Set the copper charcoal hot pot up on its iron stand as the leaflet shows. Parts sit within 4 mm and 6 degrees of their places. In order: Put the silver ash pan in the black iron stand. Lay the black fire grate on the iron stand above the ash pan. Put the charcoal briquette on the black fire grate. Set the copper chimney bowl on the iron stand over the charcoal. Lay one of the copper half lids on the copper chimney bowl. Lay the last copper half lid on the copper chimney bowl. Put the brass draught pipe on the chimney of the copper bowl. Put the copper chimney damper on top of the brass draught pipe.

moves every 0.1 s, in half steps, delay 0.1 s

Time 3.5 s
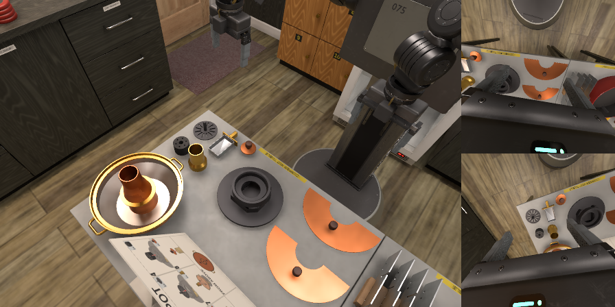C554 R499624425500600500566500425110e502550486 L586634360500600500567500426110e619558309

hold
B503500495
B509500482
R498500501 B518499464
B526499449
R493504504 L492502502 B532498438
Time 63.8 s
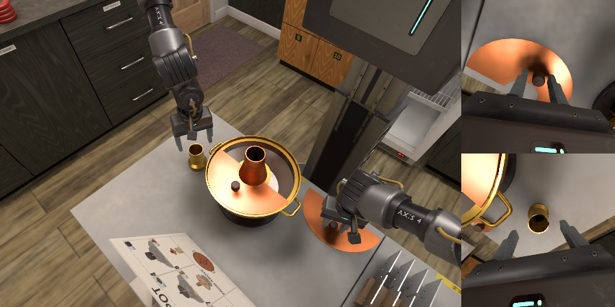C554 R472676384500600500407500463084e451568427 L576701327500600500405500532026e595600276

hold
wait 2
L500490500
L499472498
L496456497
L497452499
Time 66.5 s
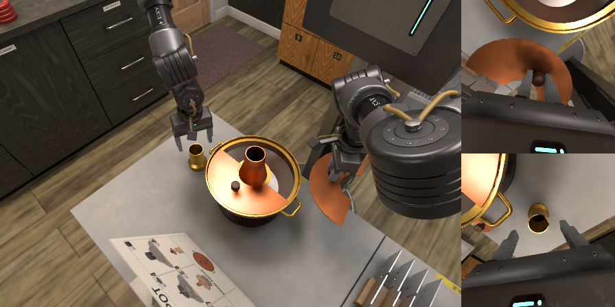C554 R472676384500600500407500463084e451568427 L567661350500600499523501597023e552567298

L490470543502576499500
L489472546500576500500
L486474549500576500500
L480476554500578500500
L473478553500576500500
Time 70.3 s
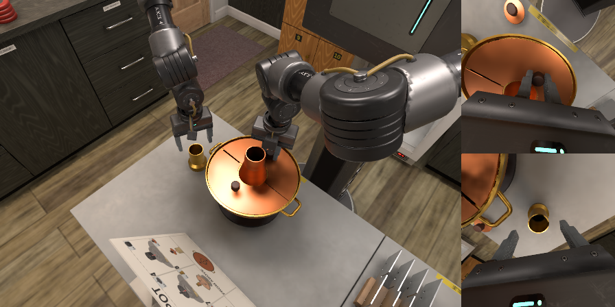C554 R472676384500600500407500463084e451568427 L527666367500600500594501466023e543569315

hold
hold
hold
L501498502
hold
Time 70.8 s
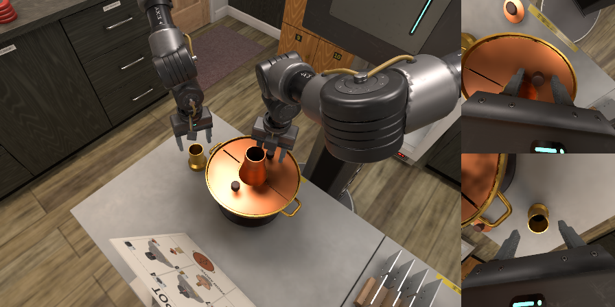C554 R472676384500600500407500463078e451568427 L527667366500600500594500466054e543569315

R500508500 L501486502
R500526500 L502462499
R503544501 L512444492500498500500
R503552501 L527442482500494500500
R503550501 L549452463500486500500
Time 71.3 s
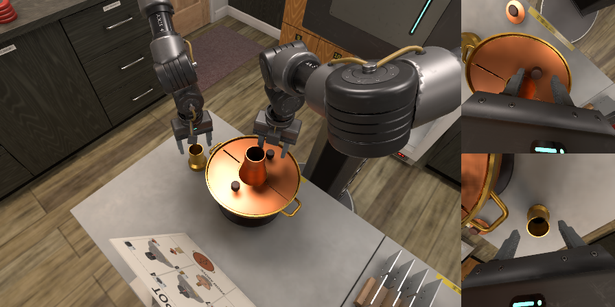C554 R472683384500600500407500463078e452573426 L530658365499600500595501468054e543563312

R499542498 L569464435500478500500
R497528499 L577476416500470500500
R500514500 L578484404500466500500
L573486404499468498500
L569486408501472497500
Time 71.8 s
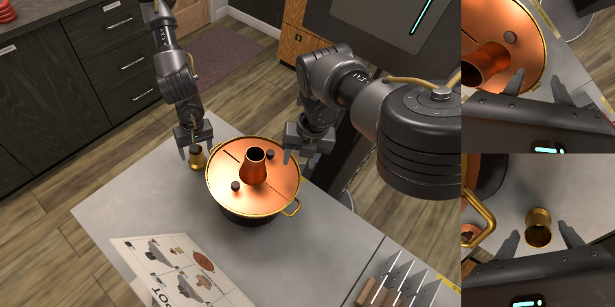C554 R472689384500600500407500463078e454577426 L546652346499600500600501490054e556558292

L559490424501478497500e569482426
R500500500 L547500441500486500500
L533510464
L516516483
L505516496499500498500
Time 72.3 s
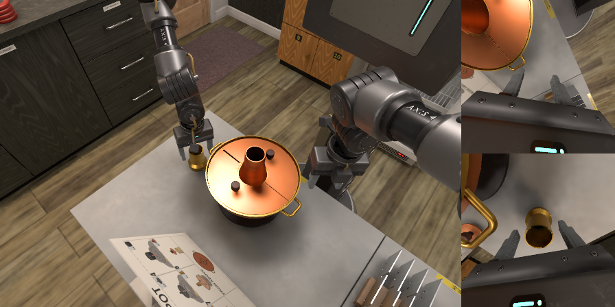C554 R472689384500600500407500463078e453578426 L557652334499600500600501501054e568558280

L500510500
hold
hold
hold
R500500500500500500460
R500500500500500500460
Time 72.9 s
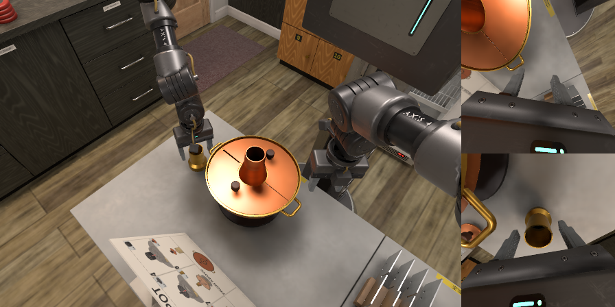C554 R472689384500600500407500463078e453578426 L557654334500600500600500501054e568559280

R500500500500500500460
hold
L500500500
hold
R500488500
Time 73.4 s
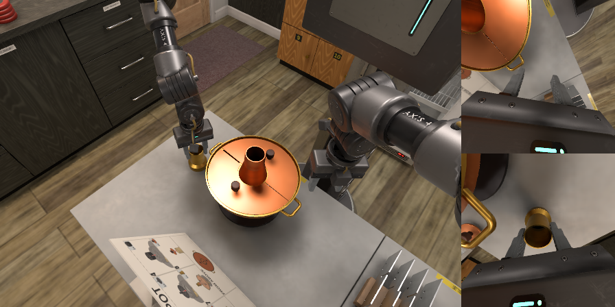C554 R472689384500600500407500463047e453578426 L557654334500600500600500501054e568559280

R500472500
R500456500
R501452502
R501462502
R500478500
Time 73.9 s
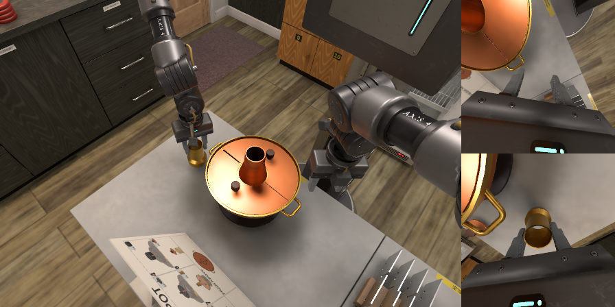C554 R472681384500600499407500463047e452572427 L557654334500600500600500501054e568559280

hold
hold
hold
R500476500500502500500
R500448500500506500500
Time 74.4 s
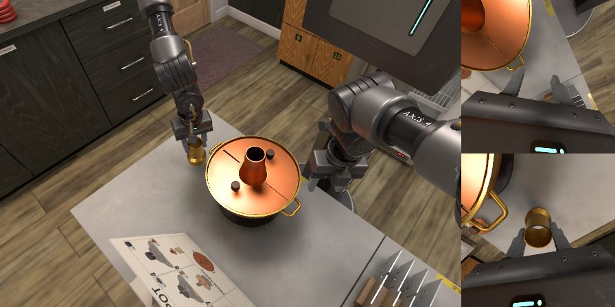C554 R472679384500600500407500464047e452571428 L557654334500600500600500501054e568559280

R497416504500512500500
R499398507502520499500e489426519
R512386501502528499500e493420508
R528386489502532499500e501422493
R549394472500534500500e509428469
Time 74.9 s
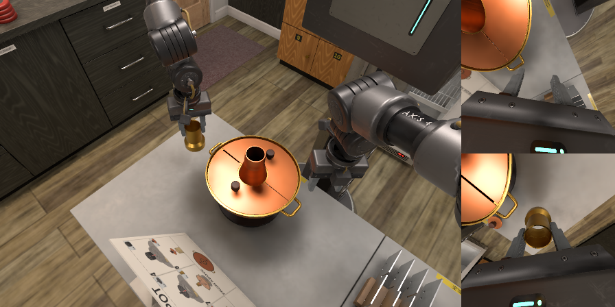C554 R473656384500600500402500480047e450555430 L557654334500600500600500501054e568559280

R563404456500536500500e517434447
R572414447502536499500e523444433
R578420442502534499500e531448422
R577424440500534500500
R578430442500532500500
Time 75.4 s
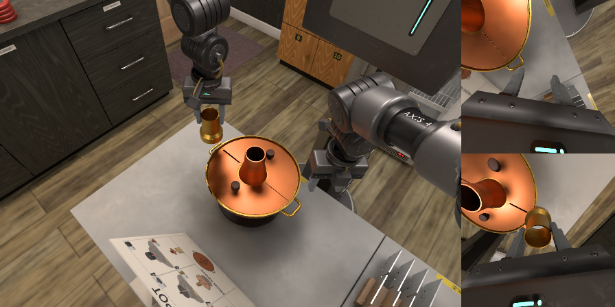C554 R490636372500600500400500509047e455541415 L557654334500600500600500501054e568559280

R584436439500532500500e553440416
R586444435500528500500e564434413
R586460434500522500500e567450414
R579476439500516500500e561476424
R563496451500510500500e544496440
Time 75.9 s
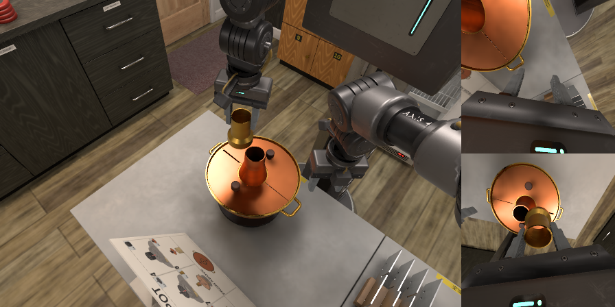C554 R509624358499600500404499529047e469529396 L557654334500600500600500501054e568559280

R542508468
R522516485
R507516496
R500512500
hold
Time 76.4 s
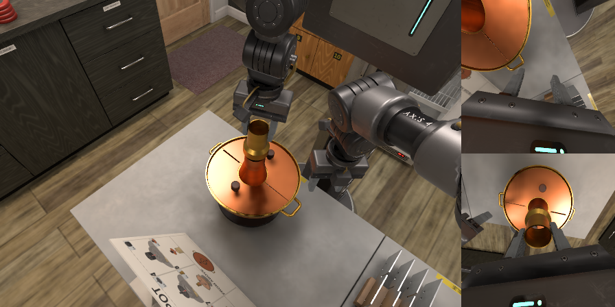C554 R515627353500600500405500531047e474532389 L557654334500600500600500501054e568559280

hold
hold
R501512502
R504526503
R504538503
R503536501
